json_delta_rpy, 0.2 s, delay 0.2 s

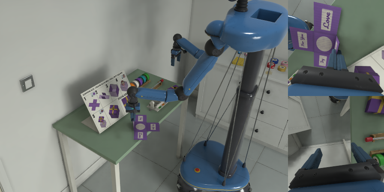R 572 -276 142, 0 0 -100, 0 100 0, 94. L 475 495 74, 0 0 -100, 83 56 0, 5. Base. Camera -446 1758 1356, 45 -68 -57, -83 -56 1

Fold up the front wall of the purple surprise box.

{"left": {"position": {"x": 2.2, "y": -2.8, "z": -0.3}, "rotation": {"roll": 0.1, "pitch": -0.1, "yaw": -4.9}, "grip": 0.00}}
